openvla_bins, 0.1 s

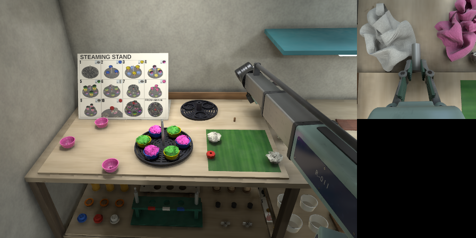R 409 -33 1171, 56 70 44, -3 55 -84, 20. Base. Camera 1456, -3 -84 -55

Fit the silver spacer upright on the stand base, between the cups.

128 126 127 128 128 128 27 128 128 128
